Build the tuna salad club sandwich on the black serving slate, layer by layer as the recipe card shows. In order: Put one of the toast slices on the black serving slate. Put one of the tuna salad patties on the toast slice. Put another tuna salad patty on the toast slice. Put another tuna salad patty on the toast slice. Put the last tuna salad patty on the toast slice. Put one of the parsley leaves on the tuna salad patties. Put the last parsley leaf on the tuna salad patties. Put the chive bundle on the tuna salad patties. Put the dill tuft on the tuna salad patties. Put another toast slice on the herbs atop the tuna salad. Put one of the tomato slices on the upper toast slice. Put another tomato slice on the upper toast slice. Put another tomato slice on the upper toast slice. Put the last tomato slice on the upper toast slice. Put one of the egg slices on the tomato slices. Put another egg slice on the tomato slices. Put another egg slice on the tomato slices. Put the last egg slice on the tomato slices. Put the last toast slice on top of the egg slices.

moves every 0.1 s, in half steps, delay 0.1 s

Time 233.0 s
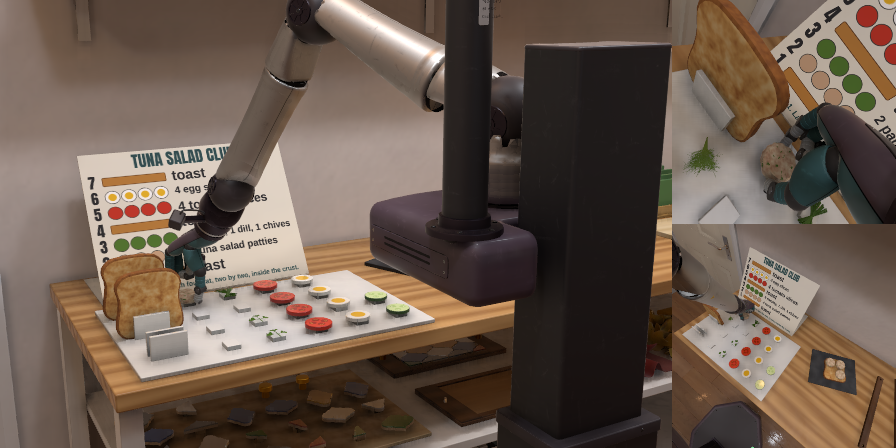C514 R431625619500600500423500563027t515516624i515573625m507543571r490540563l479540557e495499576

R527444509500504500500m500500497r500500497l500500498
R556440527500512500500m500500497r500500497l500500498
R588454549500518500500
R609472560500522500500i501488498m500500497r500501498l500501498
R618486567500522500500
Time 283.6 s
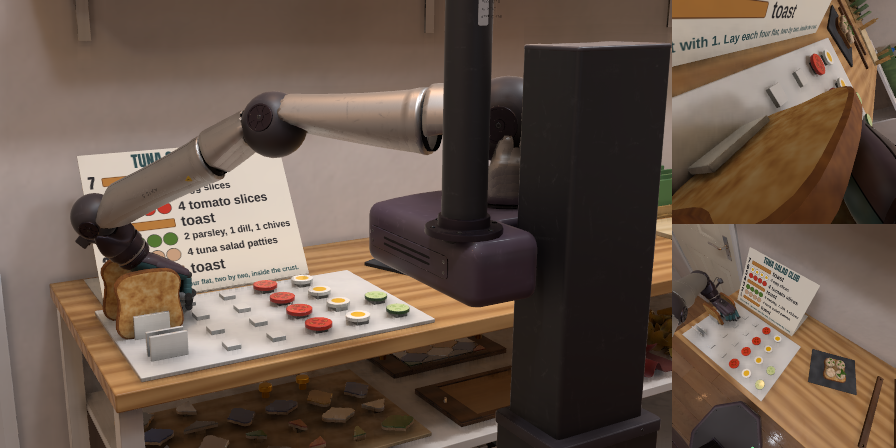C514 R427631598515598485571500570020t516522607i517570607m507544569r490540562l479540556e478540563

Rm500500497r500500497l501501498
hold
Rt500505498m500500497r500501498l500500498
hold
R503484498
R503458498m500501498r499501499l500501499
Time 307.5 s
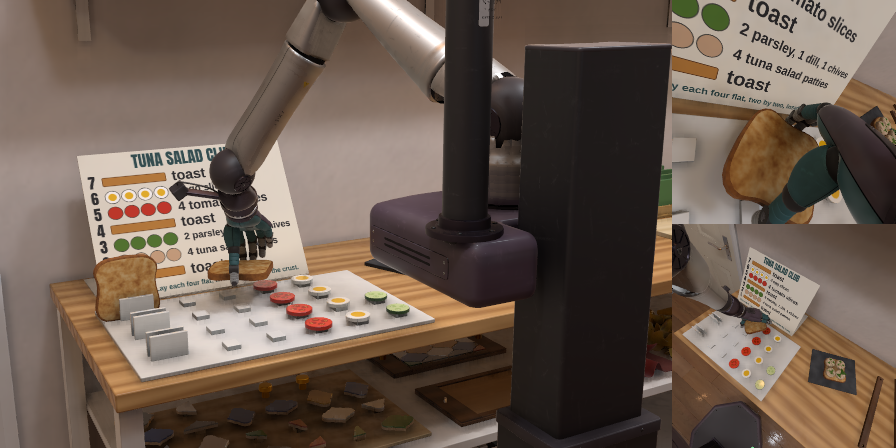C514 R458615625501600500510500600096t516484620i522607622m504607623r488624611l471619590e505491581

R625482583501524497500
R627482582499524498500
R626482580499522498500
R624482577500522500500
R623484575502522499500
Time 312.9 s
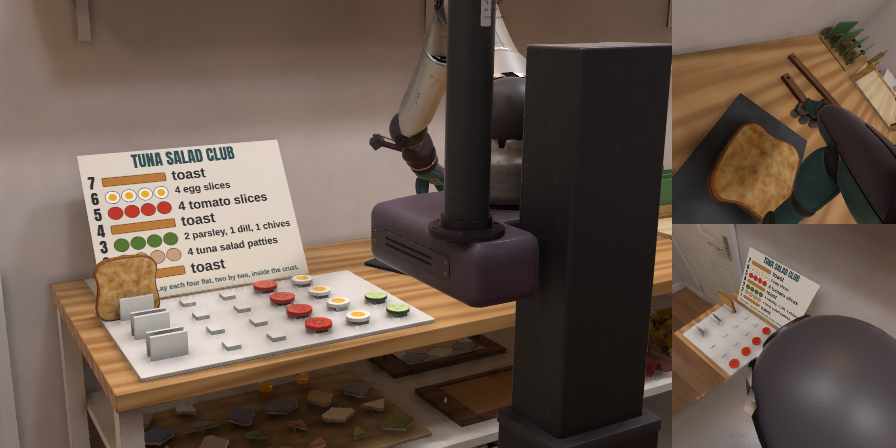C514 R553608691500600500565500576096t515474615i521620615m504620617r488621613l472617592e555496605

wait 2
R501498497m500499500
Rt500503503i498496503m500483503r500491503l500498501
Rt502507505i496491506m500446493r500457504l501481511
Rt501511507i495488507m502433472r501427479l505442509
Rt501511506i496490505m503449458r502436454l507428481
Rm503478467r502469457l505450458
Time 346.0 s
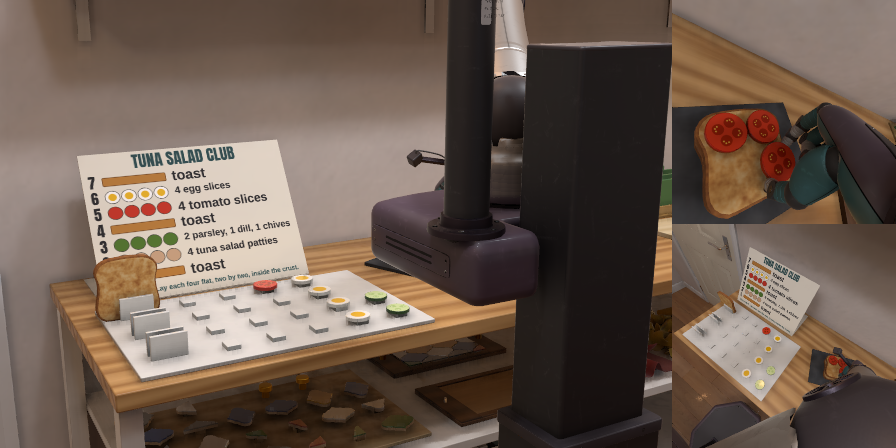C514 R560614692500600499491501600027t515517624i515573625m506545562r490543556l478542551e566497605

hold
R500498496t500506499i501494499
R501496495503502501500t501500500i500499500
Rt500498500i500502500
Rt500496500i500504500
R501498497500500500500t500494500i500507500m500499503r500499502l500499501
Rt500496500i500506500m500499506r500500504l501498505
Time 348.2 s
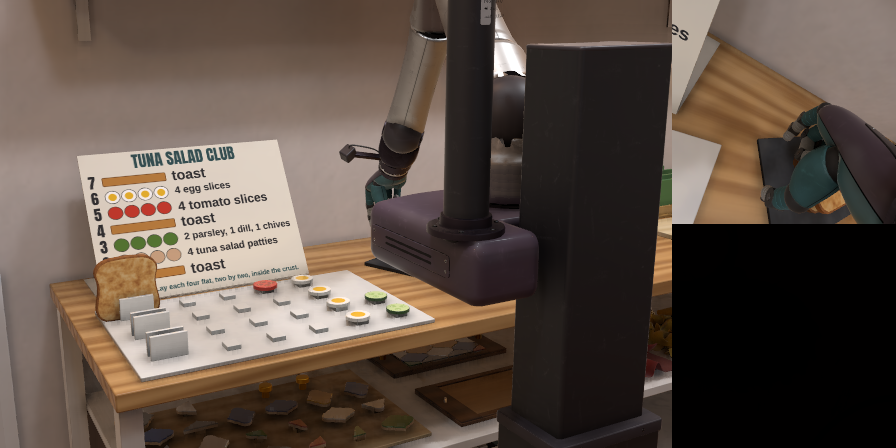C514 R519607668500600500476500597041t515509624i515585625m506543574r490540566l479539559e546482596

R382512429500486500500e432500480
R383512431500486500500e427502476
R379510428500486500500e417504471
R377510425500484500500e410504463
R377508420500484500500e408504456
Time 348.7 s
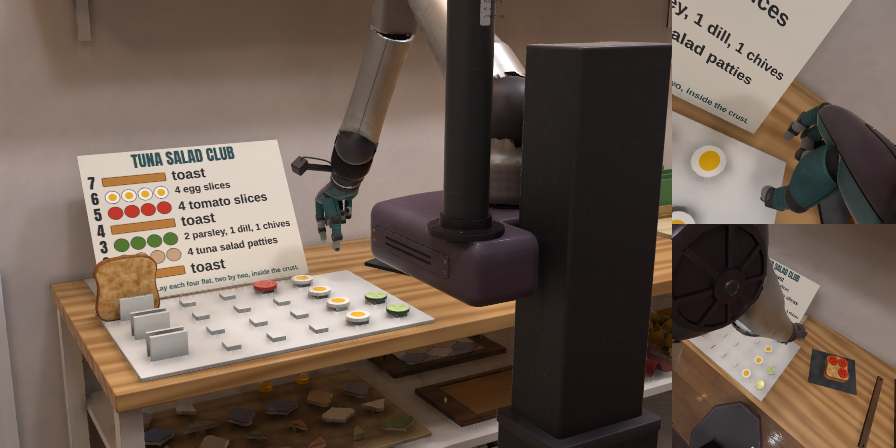C514 R494610654500600500466500594041t515509624i515585625m506543574r490540566l479539559e532482591

R379512419500486500500
R378522422500486500500
R394530433500488500500
R421534450500490500500
R453528468
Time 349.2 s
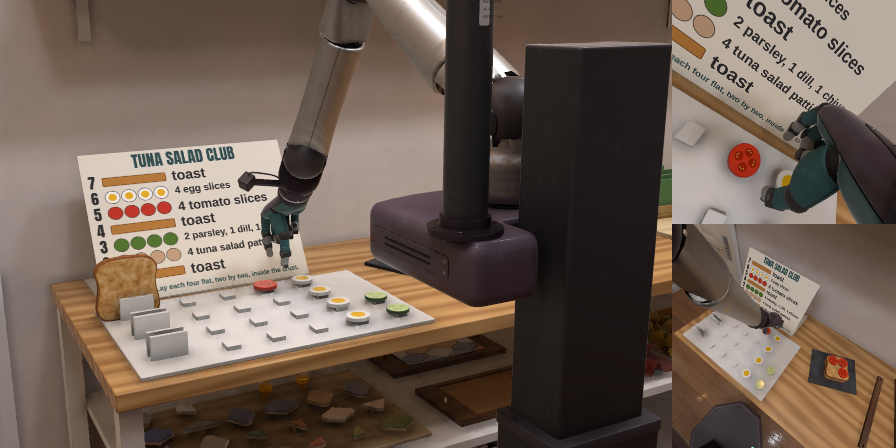C514 R470614639501600500457500590041t515509624i515585625m506543574r490540566l479539559e512485582

R478516483
hold
hold
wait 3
R504500500
R505500501
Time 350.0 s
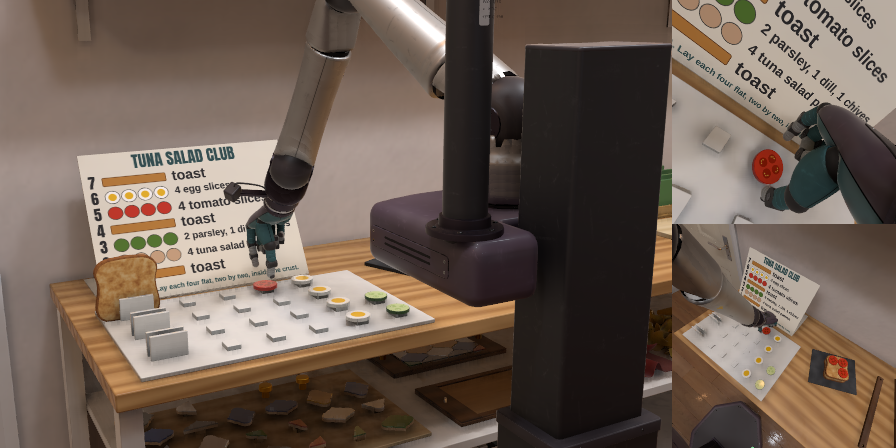C514 R465617636500600500455500589041t515509624i515585625m506543574r490540566l479539559e507488580

hold
hold
R504498500
hold
hold
R504516502
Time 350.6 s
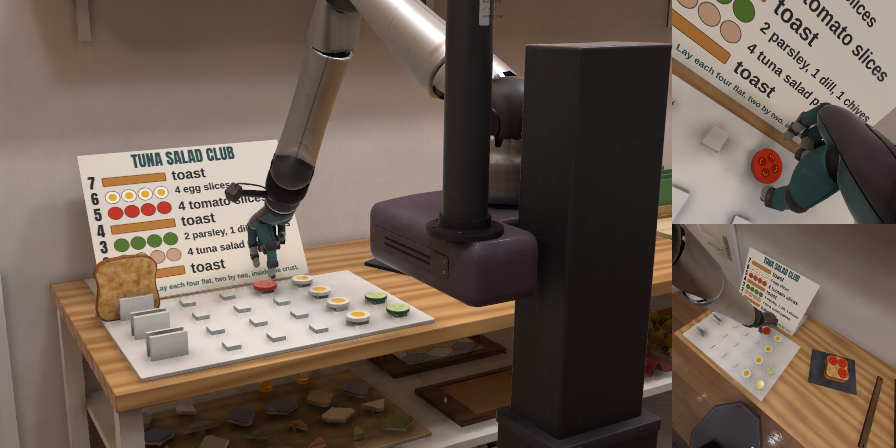C514 R465618636500600500455500589041t515509624i515585625m506543574r490540566l479539559e508488581

R505534504501498502500
R508546505
R508544505
R505528501
R504514500
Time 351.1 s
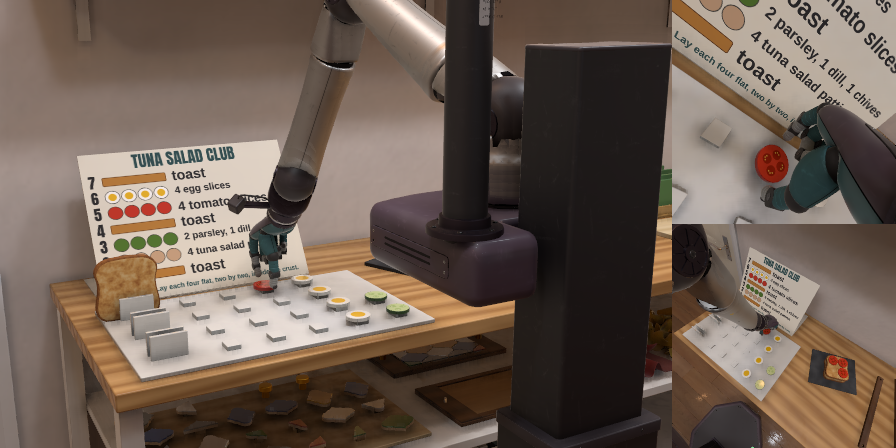C514 R466624637500600500454500589041t515509624i515585625m506543574r490540566l479539559e509493586

hold
hold
hold
R500500500t500512500i500488500
R499500498
Rt500510500i501488500
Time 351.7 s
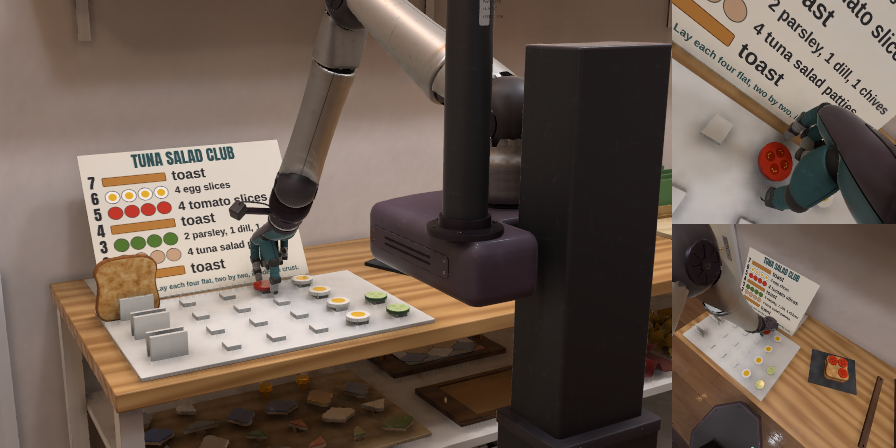C514 R466626637500600500454500589036t515511624i515582625m506543574r490540566l479539559e510494587

Rt500497500i501498500
Rt500501499i500496499
Rt501507499i501492499m500500498r500500498l500500498
Rt501512498i501490498m500500497r500500497
Rm500500497r500500497l501500497
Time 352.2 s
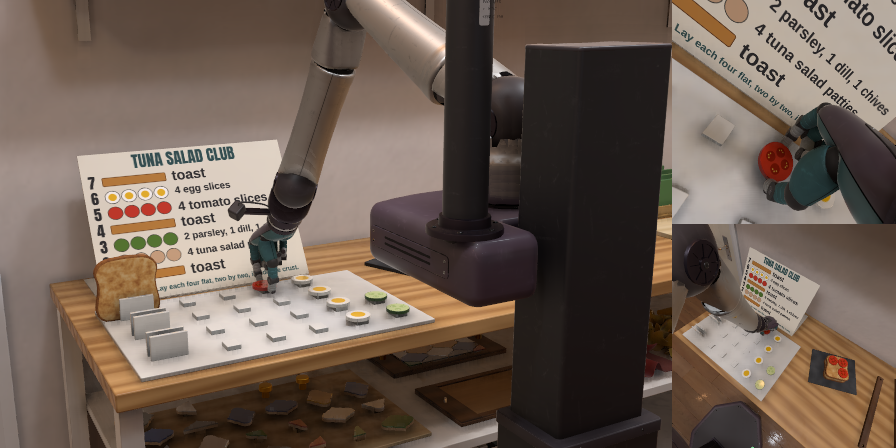C514 R466626637500600500454500589027t515517624i515574625m506543573r490540566l479539559e509495587

R505486501t501513498i501489498m500500497r500500497
R509462504m500500497r500500497l501501498
R531442516500504500500m500500497r500500497l500500498
R561432531500508500500m500500497r500500497l500500498
R594440546499512498500
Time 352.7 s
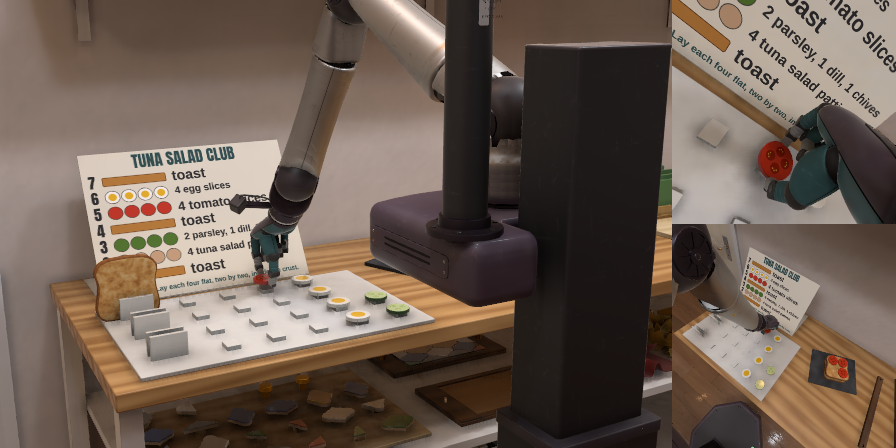C514 R468620638500600500455500589025t515518624i515573625m507543568r490540560l479540555e512489585

R617454558500516500500m500500497r500501497l500501498
R624468562498516501500
R626478564498516501500
R625482567500516500500m500501498r499501499l500501499
R628484565500516500500
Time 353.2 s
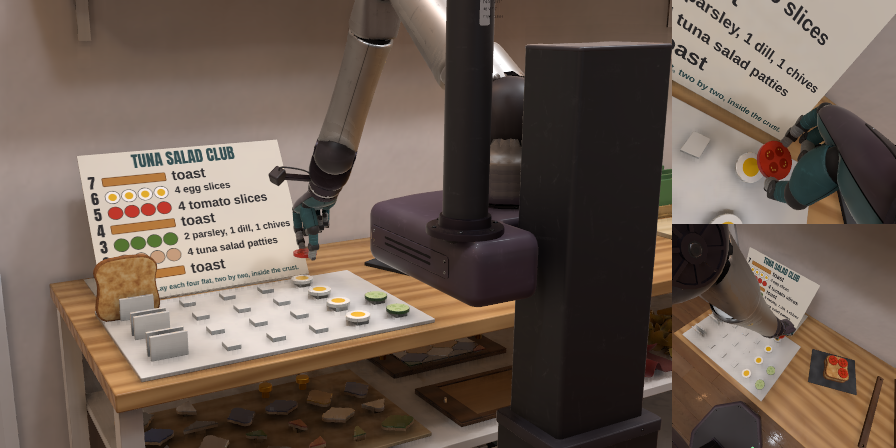C514 R488613649500600500464500593025t515519624i515573625m507543564r490541557l479541552e525483589

R631486566500516500500
R632484567500516500500i501488498m500501500r500502499
R629486567500516500500
R627488563500518500500
R629490562500518500500
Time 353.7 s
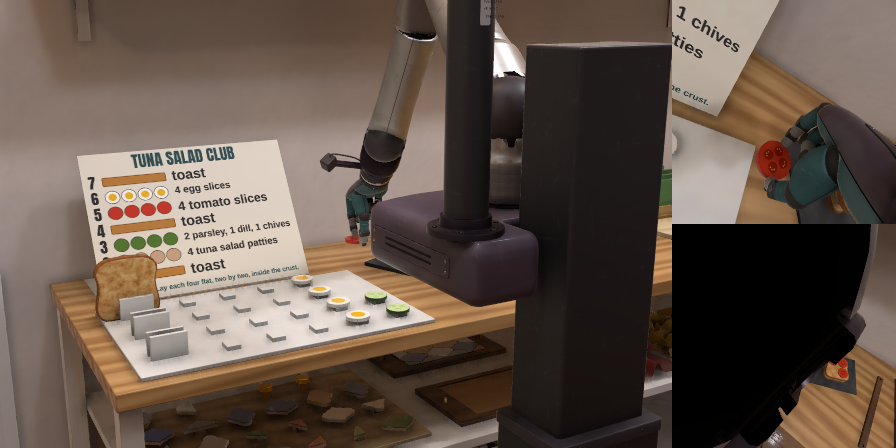C514 R515610663500600500475500597025t515518624i515573625m507545563r490543556l478542551e542482595

R631490566500518500500
R633490565500516500500
R632492563502516499500
R615496554502514499500
R586504541502510499500
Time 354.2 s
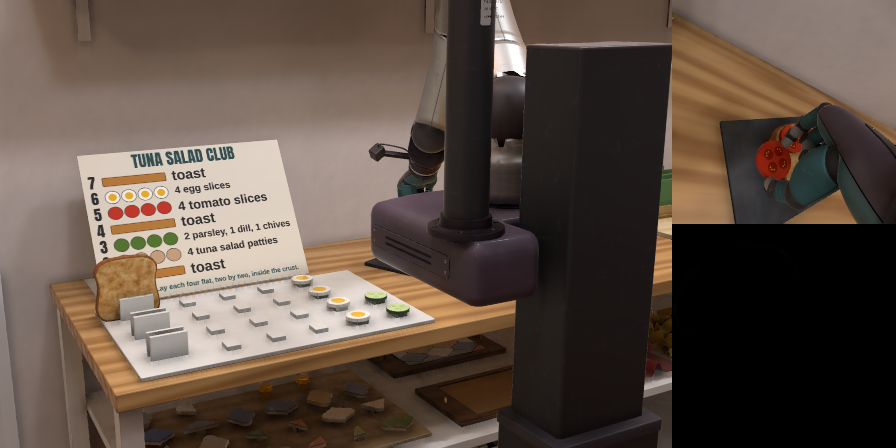C514 R544608678500600500488500599026t515518624i515573625m507545563r490543556l478542551e559485599

R553510529500506500500
hold
hold
R503498498
hold
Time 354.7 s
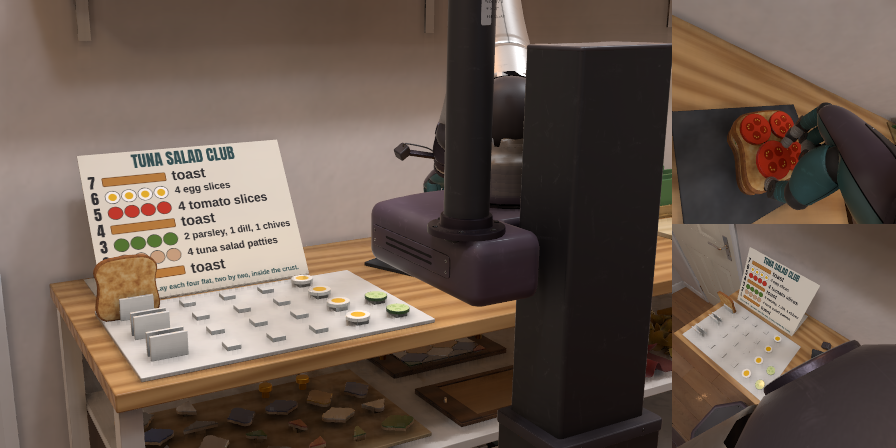C514 R553609683500600499491500600025t515518624i515573625m507545563r490543556l478542551e563488601

hold
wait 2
R498500497
hold
hold
R499498498
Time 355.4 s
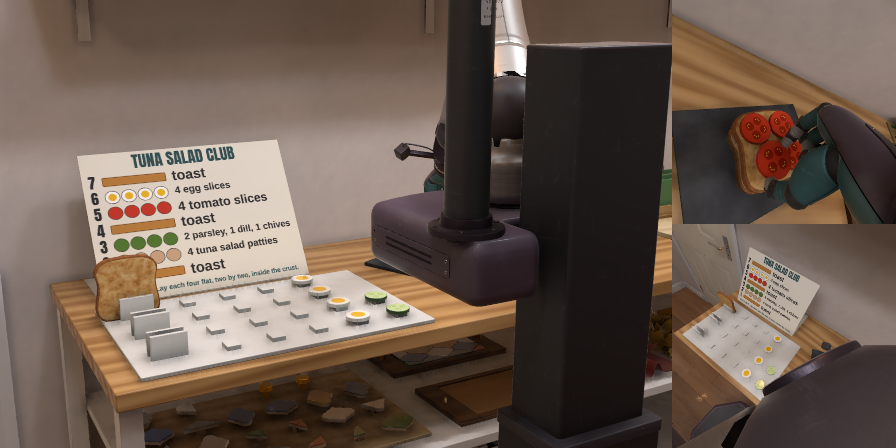C514 R553609682500600500491500600025t515518624i515573625m507545563r490543556l478542551e563488600

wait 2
R501510497
R502522496
R503528498
R504526500
hold
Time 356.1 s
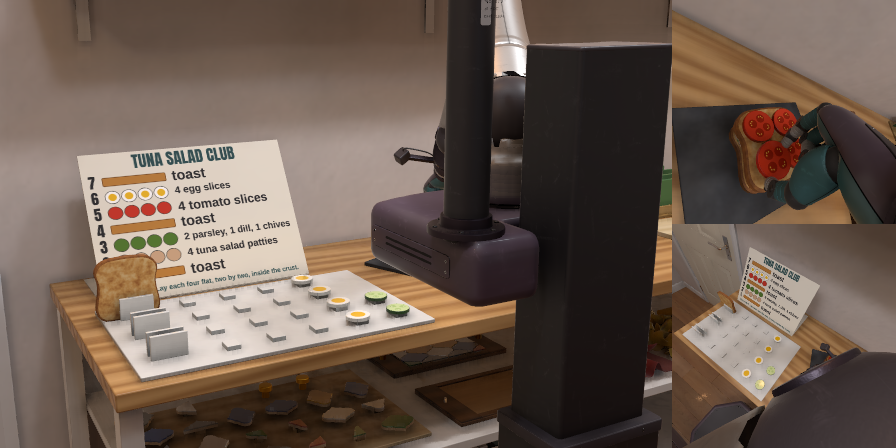C514 R553612682500600500491500600025t515518624i515573625m507545563r490543556l478542551e564490602

R502508499
hold
hold
hold
R499498498503502501500t500508499i501491499
Rt500503500i500497500
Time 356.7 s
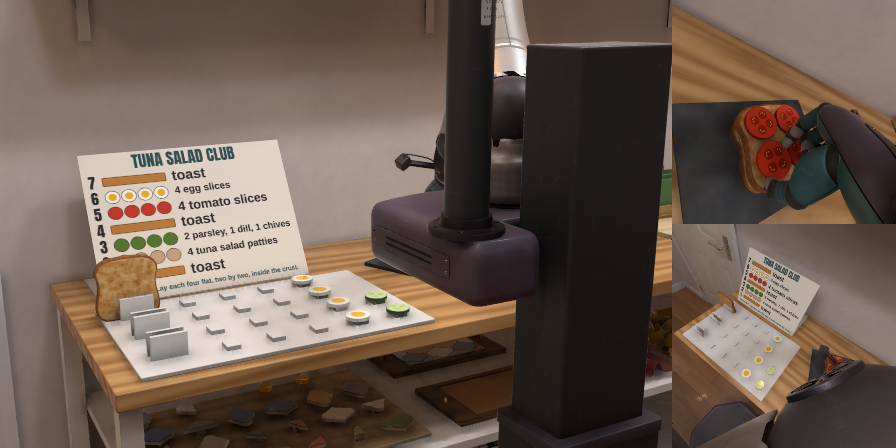C514 R553614683500600500491500600026t515518624i515573625m507545563r490543556l478542551e565492603

Rt500499500i500501500
Rt500497500i500503500
Rt500495500i500505500
Rt500493500i500508500m500499505r500498504l500499502
Rt500496500i500506500m500500506r500499504l501498505
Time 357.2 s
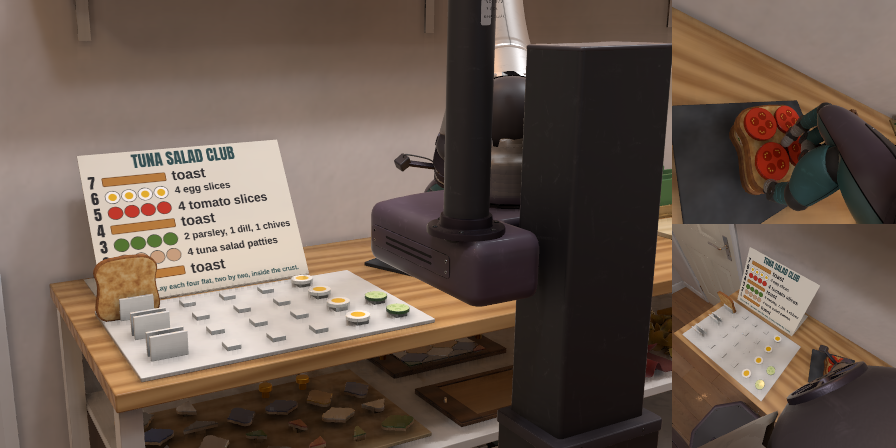C514 R553614683500600501492499600032t515514624i514578626m507545563r490543556l478541551e565492603

Rt500499500m500500506r500499507
R501486497t500499500i501502500m500500505r500499505l500500503
R500462496m500499505r500499505l500500503
R492448475498506501500i500501500r500500502l500500502
R478448441498514501500r500500502
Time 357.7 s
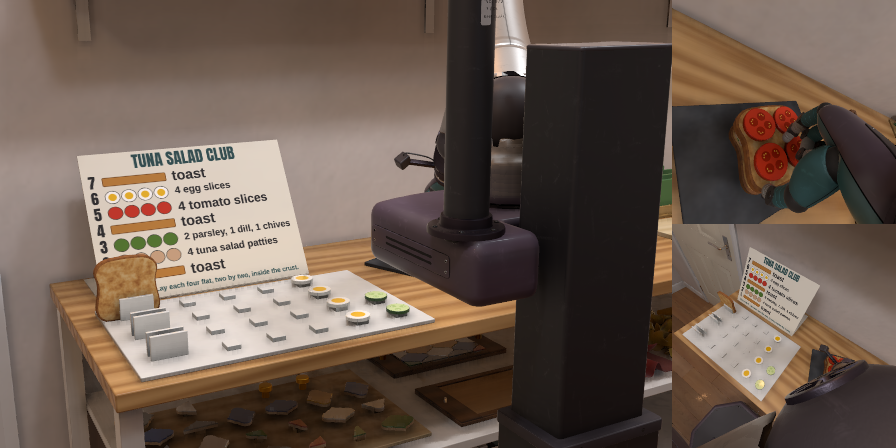C514 R553613683500600501492499600038t515511624i515583626m507544572r490540564l478540557e564490602

R460464407498524504500l500500501
R448484387500528504500e433444454
R441498379500532504500e428456459
R441506379499532503500e422466461
R443508383498532501500e411472461
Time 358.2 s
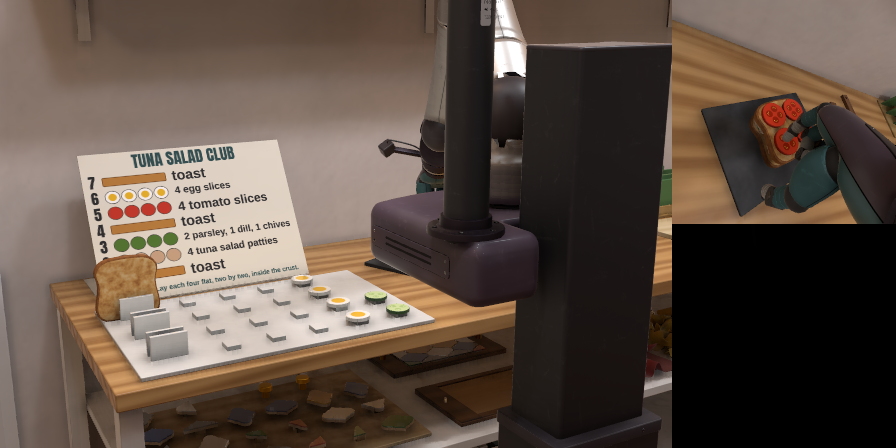C514 R545606666497600501507500600038t515510624i515584626m507544574r490540566l478540559e553478593

R444508384499532498500e407478458
R443510383499534498500e406482457
R442510378499534498500e410488456
R443512375499534498500
R443508375499532498500
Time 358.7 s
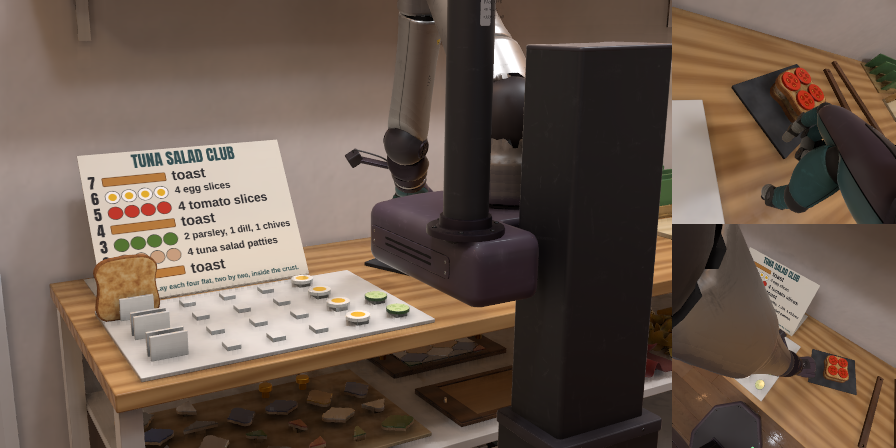C514 R531608640497600501533500594038t515510624i515584626m507544574r490540566l478540559e533473583

R443508375499532498500
R444510373498532497500
R445514374498534497500
R446516376496534498500
R446520381496534498500
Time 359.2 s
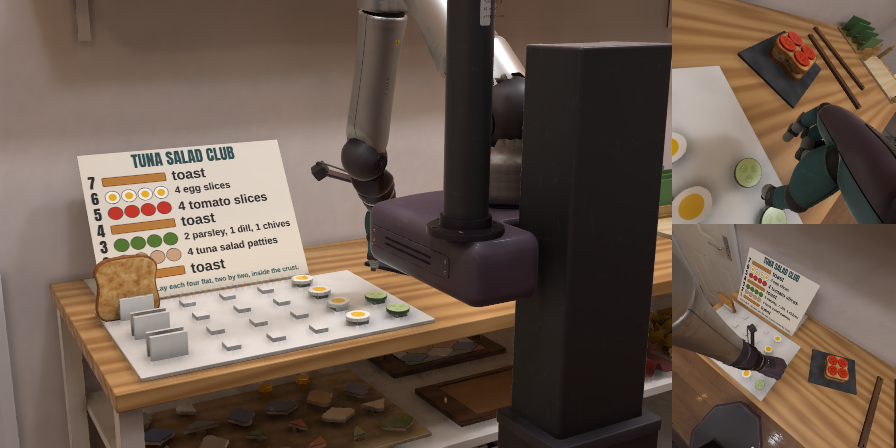C514 R521610617498600502552499586038t515510624i515584626m507544574r490540566l478540559e521472576

R446522388497532499500
R451528404499526498500
R463532427497520499500
R478528452497514499500
hold
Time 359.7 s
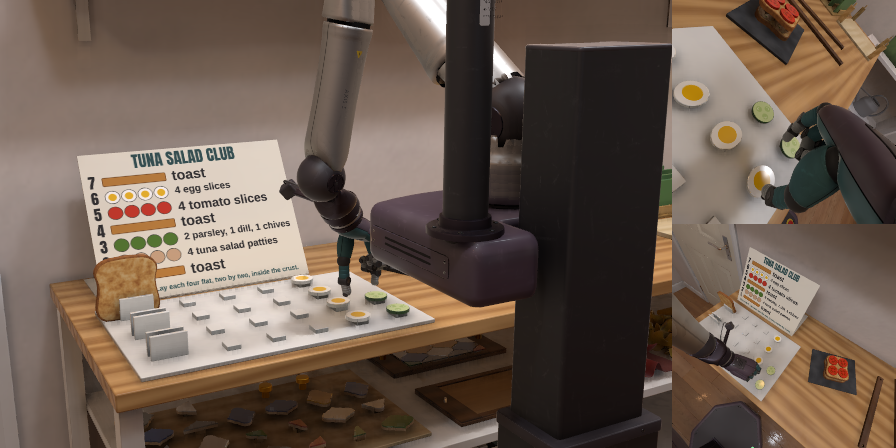C514 R510615595500600501569499573038t515510624i515584626m507544574r490540566l478540559e510477572

hold
hold
R502500499
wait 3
R504500500
hold
R505500501
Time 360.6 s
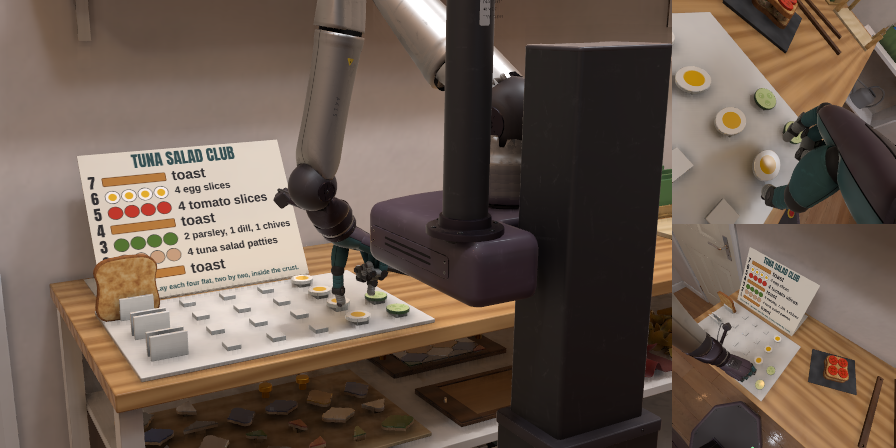C514 R509617592500600500571500570038t515510624i515584626m507544574r490540566l478540559e508479572

hold
hold
hold
R503518498
R503536498
R503548498
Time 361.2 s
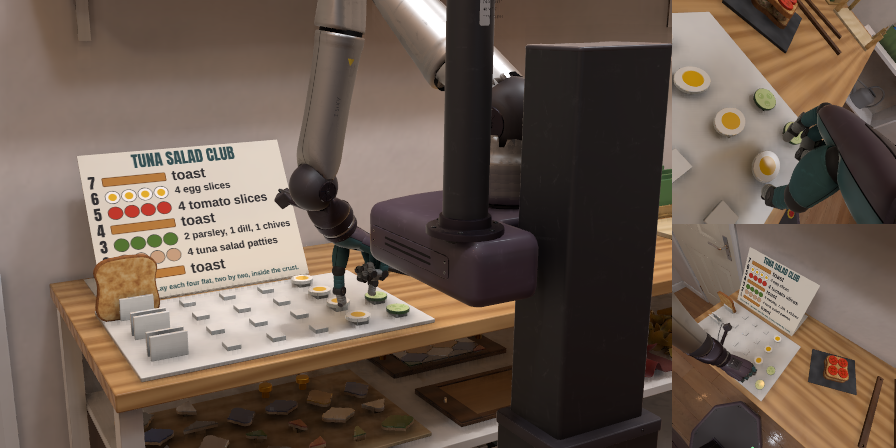C514 R509619592500600500571500570038t515510624i515584626m507544574r490540566l478540559e507481573

R503544498
R503528498
R505514497
hold
hold
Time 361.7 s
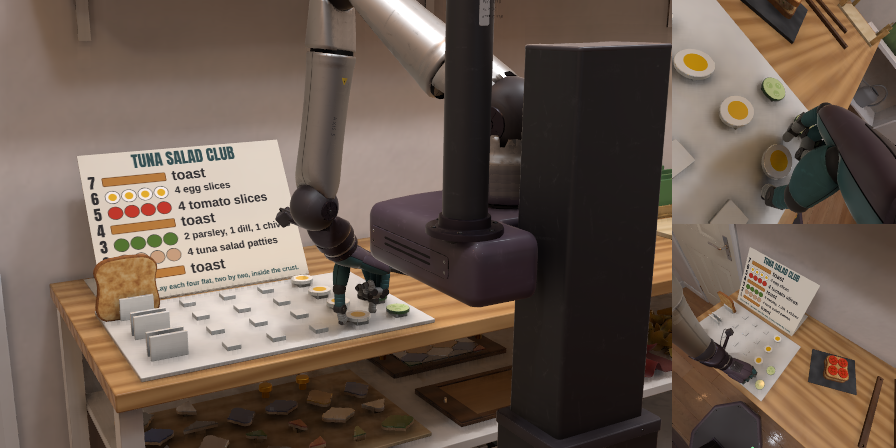C514 R509625592500600500571500570038t515510624i515584626m507544574r490540566l478540559e503487575

hold
Rt500506500i500494500
R502500499t500512500i500488500
Rt500512500i500488500
Rt500510500i500494500
Rt500499500
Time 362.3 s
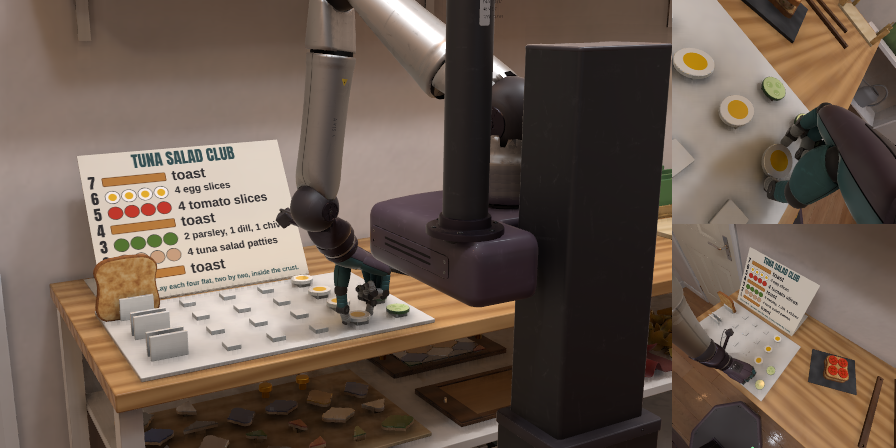C514 R509626592500600500571500570024t515520625i515574626m507544574r490540566l478540559e503487575

R503500501t500502499i501492498m500500499r500500499
Rt501507498i502488497m500500497r500500497l501500498
Rt501511498i502489498
Rt501513498i501490498m500500497r500500497l501501497
Rm500500497r500500497
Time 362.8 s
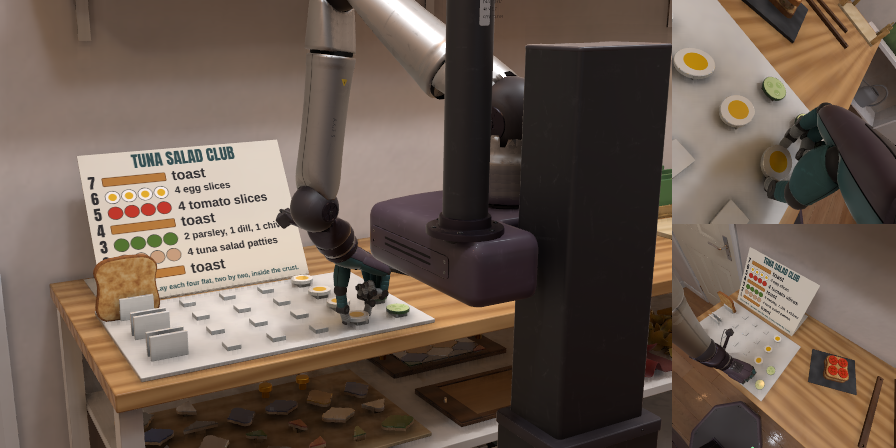C514 R509626592500600500571500570024t515518624i516571625m507544571r490540564l479540557e503487575

Rm500500497r500500497l500500498
Rm500500497r500500497l500500498
hold
Rm500500497r500501497l500501498
hold
Rm500500497r500501498l500501498
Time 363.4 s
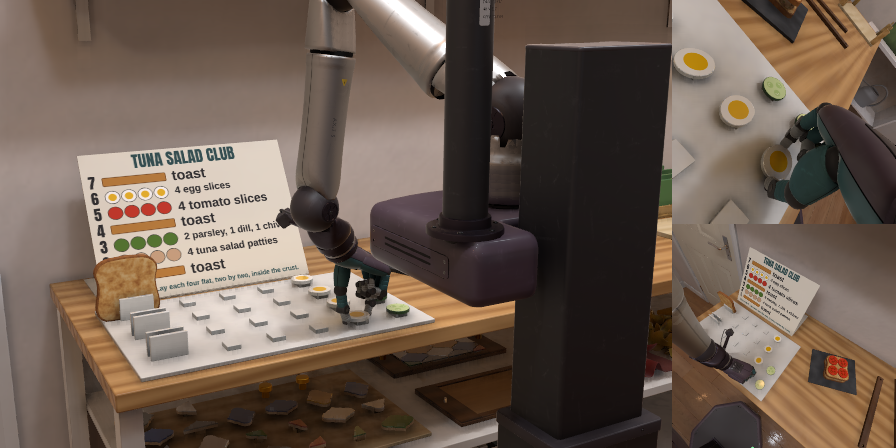C514 R509626592500600500571500570024t515519624i515572625m507544565r490541558l478541553e503487575

R502496499
R502476503500498500500m500501498r500501498l500501498
R504454514500496500500
R517440543500486500500
R532442576500476500500
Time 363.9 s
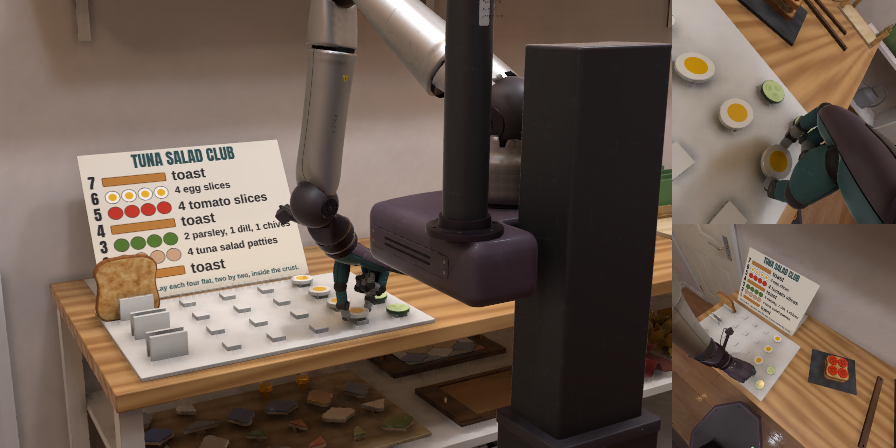C514 R509623593500600500570500571024t515519624i515572625m507545562r490542556l478542551e505484575

R545454606500468500500
R551466619500464500500
R553476622500464500500
R551480623500462500500
R550482624502462499500
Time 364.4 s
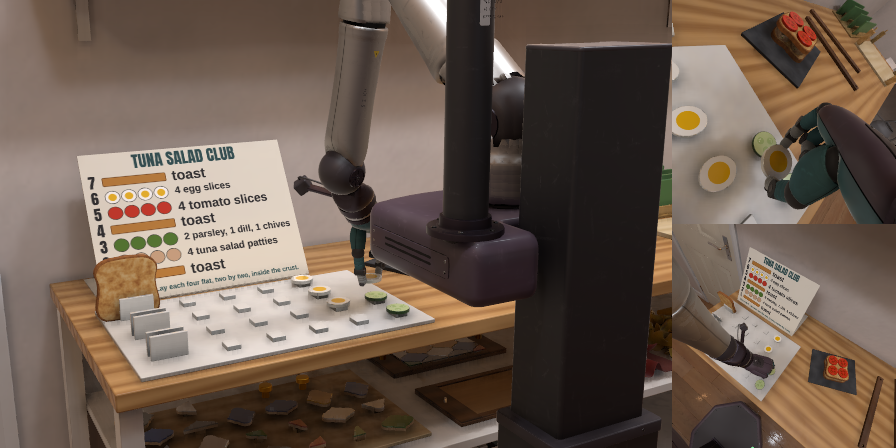C514 R517614613500600499554500584024t515519624i515572625m507545562r490542556l478542551e517476577

R550482624502462499500
R551482623502462499500
R553484622500462500500
R551484626501462502500
R549484627501462502500
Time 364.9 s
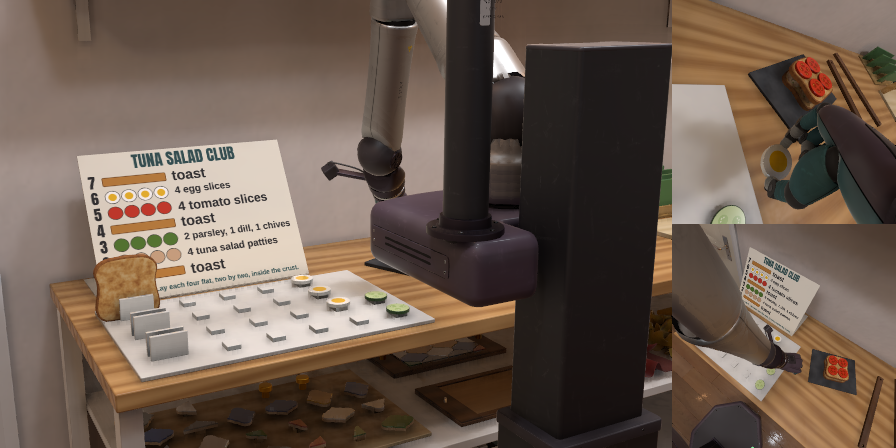C514 R527611638501600499530500595024t515519624i515572625m507545562r490542556l478542551e528476584

R546484626501462502500
R547482624501460502500
R550478624501460502500
R553476627501462502500
R552478628501462502500
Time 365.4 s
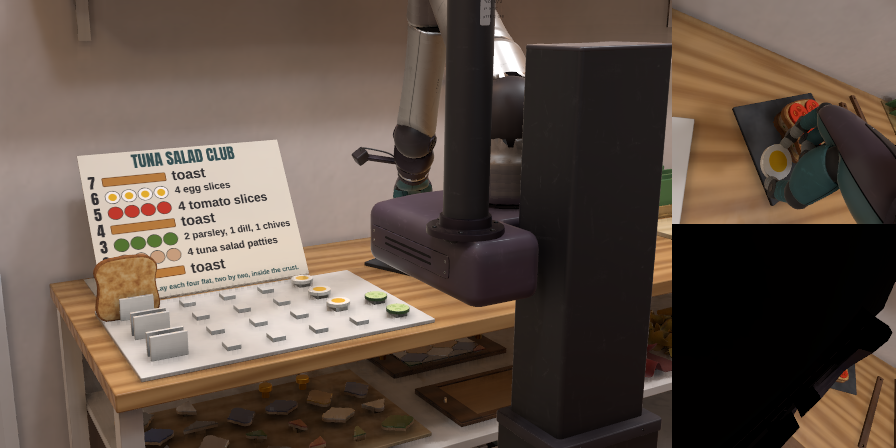C514 R537607667501600499499501600024t515519624i515572625m507545562r490542556l478542551e548481595

R550484629501462502500
R549488627501462502500
R548492621502464503500
R537500599502472503500
R527510572502480503500
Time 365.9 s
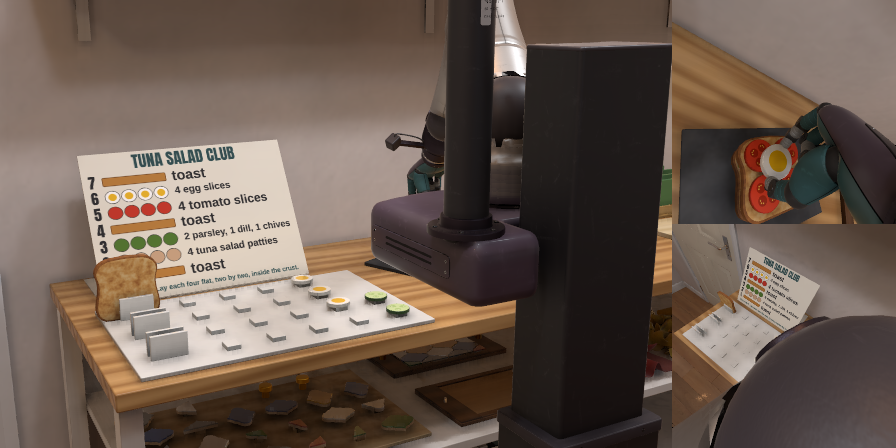C514 R547605691501600499475501597024t515519624i515571625m507545562r490542556l478542551e561491602

R513510541501488502500
hold
hold
R496500498503500501500
hold
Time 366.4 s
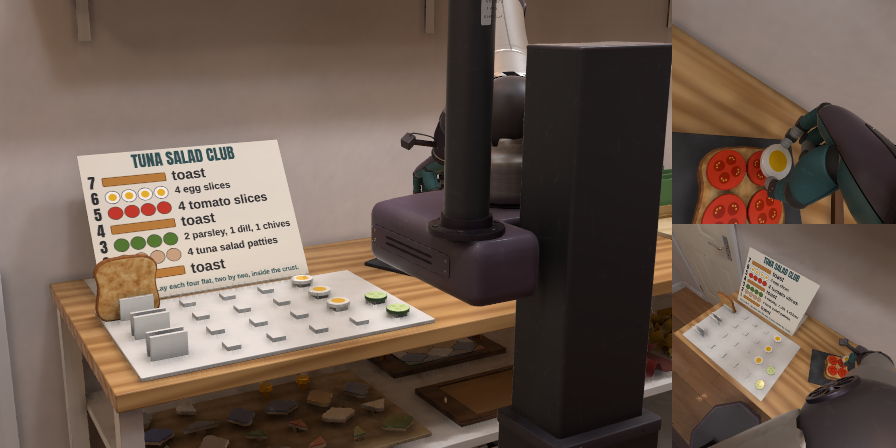C514 R550606701500600499466501594024t515519624i515571625m507545562r490542556l478542551e567500606

R499498498
hold
R501498497
hold
R497498495
hold
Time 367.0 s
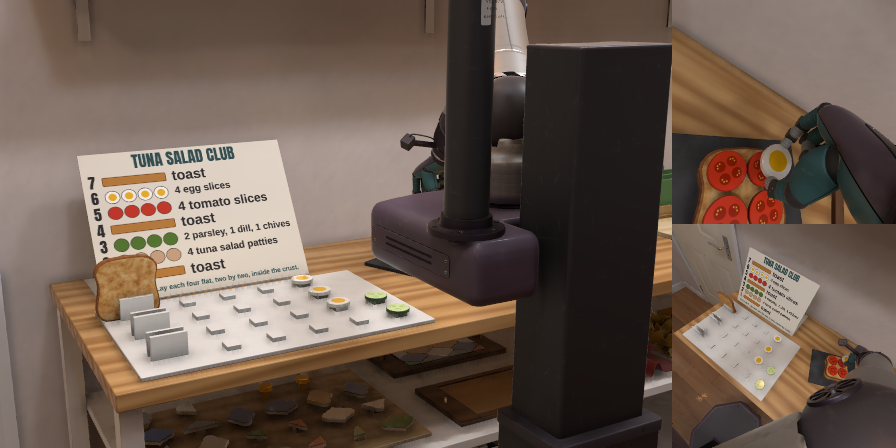C514 R550606701500600500466500594024t515519624i515571625m507545562r490542556l478542551e567500606

hold
Rt502512498r499501500
hold
hold
R503512498
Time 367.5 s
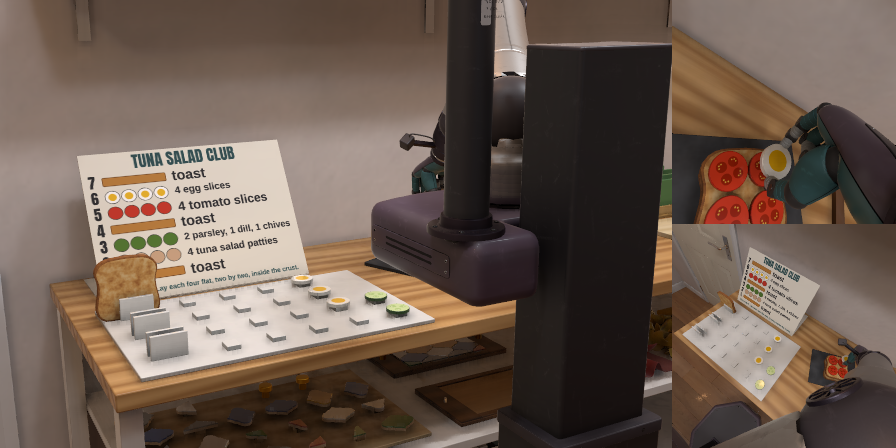C514 R550606700500600500466500594024t516519624i515572625m507545562r490543556l478542550e567499606

R505526497
R507536496
R505536497
R504524495500500500500
R502512496
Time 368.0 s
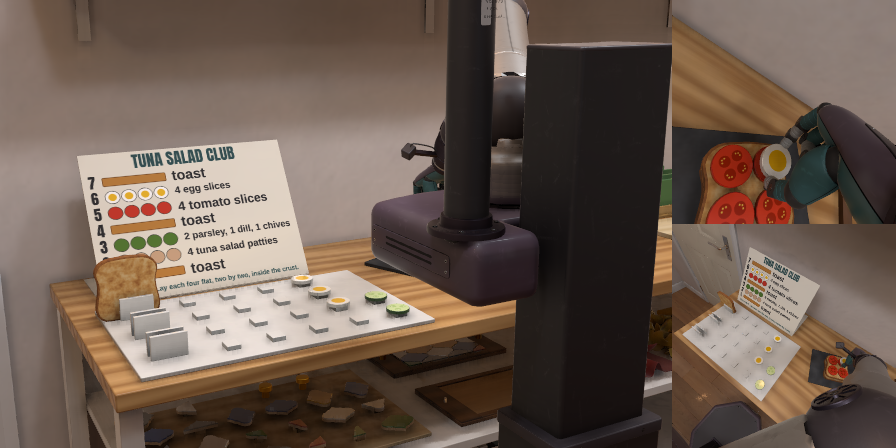C514 R551613700500600500466500594024t516519624i515572625m507545562r490543556l478542550e568504608

hold
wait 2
R499498498t500506499i501495499
R499496498t499500500i500499500
Rt500498500i500502500
Rt500496500i500504500
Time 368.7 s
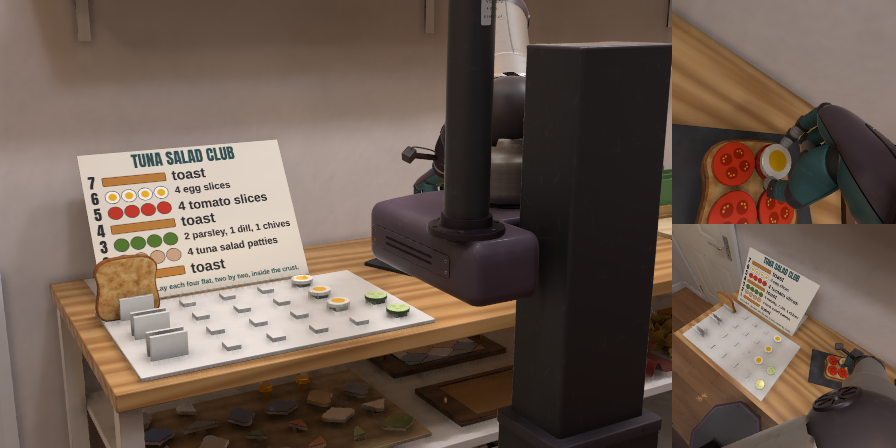C514 R551613700500600500466500594026t516518624i515573625m507545562r490543556l478542550e569504608

Rt500495500i500507500m500499503r500499502l500499501
Rt500496500m500499507r501497503l501497503
Rt499498500m500498507r500498506l501497504
Rm500500506r500499504l501499506
R500484496t499497500i500504500m500500505r500500503l500500505
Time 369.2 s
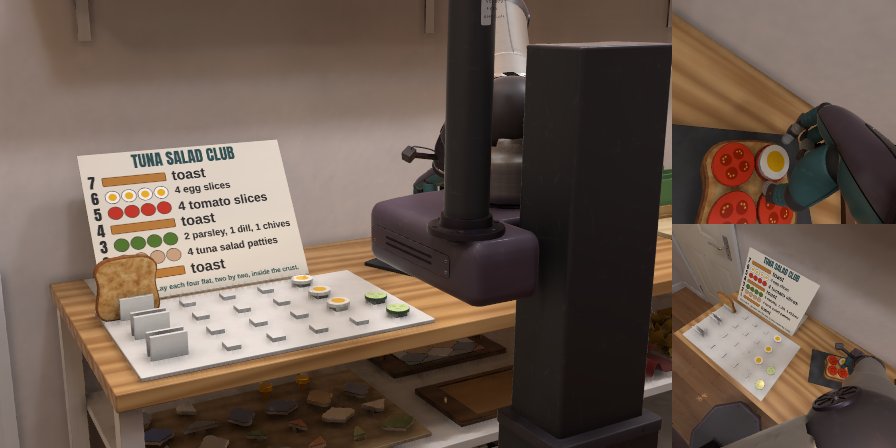C514 R551613700500600500466500594033t515513624i515580625m507543570r490540561l479539555e569504608

R498462492t500497500r500500502
R484446474501500497500r500500502l500500502
R461448444502498496500r500500502
R439464415501498495500m500500501r500500502
R431486397503498493500r500500502
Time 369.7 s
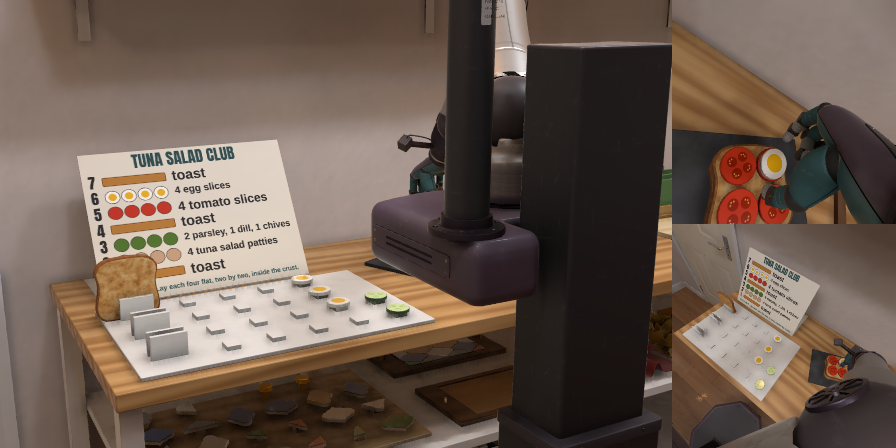C514 R546605693501600501466500594038t515510624i515583625m507543574r490540564l478539559e566493603

R428502389502498492500
R431512383502498492500
R432514380502496492500
R432514377502496492500
R432512380502496492500e458466474
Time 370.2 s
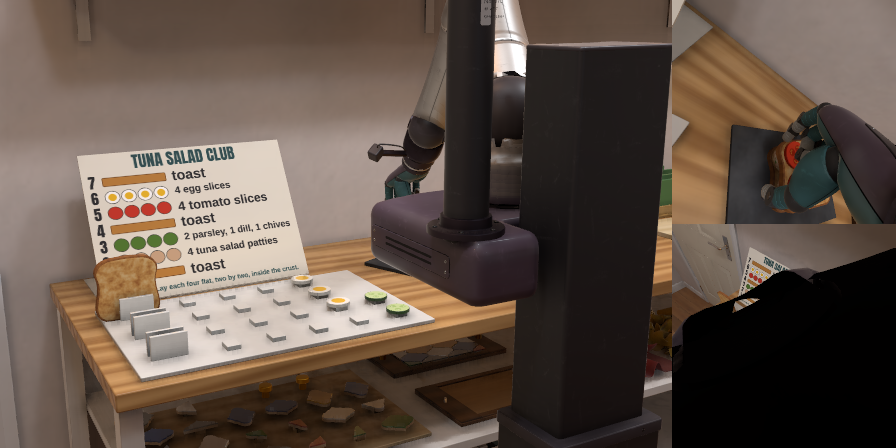C514 R533606673506600503464500593038t515510624i515583625m507543574r490540566l478539559e560484598

R428512382502496492500e452472475
R431512383502494492500e450476476
R436514382502494492500e444480478
R438514379503494493500e445484479
R440518378503494493500
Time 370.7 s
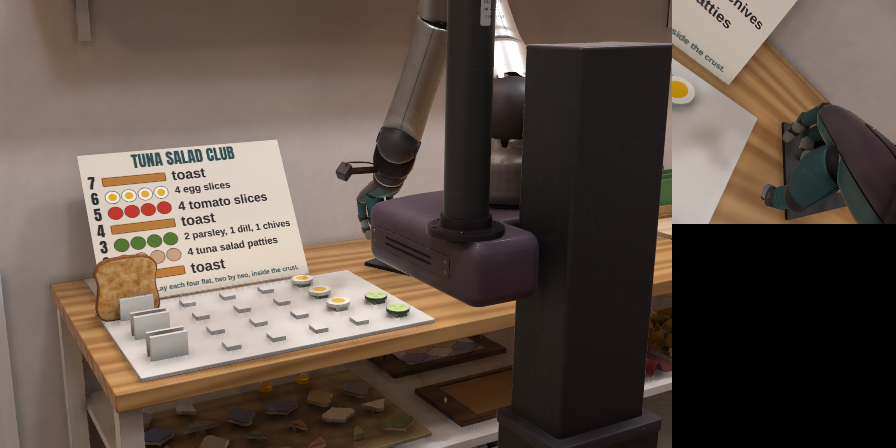C514 R519609649512599505461500592038t515510624i515583625m507543574r490540566l478539559e551478593

R440518375503494493500
R439516373503494493500
R440516375503494493500
R444518377503494493500
R453524393501494495500
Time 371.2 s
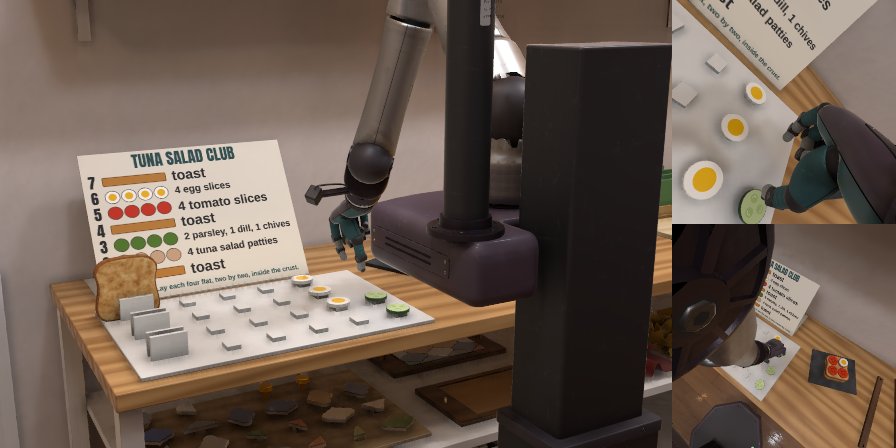C514 R505613621516598509457499590038t515510624i515583625m507543574r490540566l478539559e535477588

R468530416500496496500
R482526448
R492516472499498498500
R498506489e497510507
hold
